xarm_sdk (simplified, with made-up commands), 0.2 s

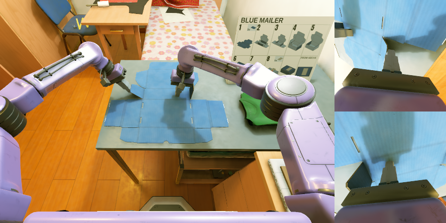R 620 -49 15, 1 16 -99, 0 99 16, 0. L 622 180 45, 0 -50 -87, 1 87 -50, 0. Base. Head 0 55. Camera 121 1 571, 57 0 -82, 0 -100 0
right.set_servo_cartesian([620.3, -48.7, 15.2, 171.1, 0.5, 179.8])
right.set_gripper_position(0)
left.set_servo_cartesian([621.6, 180.0, 44.6, -149.9, 0.3, 179.6])
left.set_gripper_position(0)
base.move(0.0, 0.0, 0.0)
head.move(0.1, 55.0)

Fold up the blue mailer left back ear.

right.set_servo_cartesian([619.7, -48.5, 9.1, 171.0, 0.2, 179.8])
left.set_servo_cartesian([621.8, 151.1, 61.4, -149.7, 0.2, 179.5])
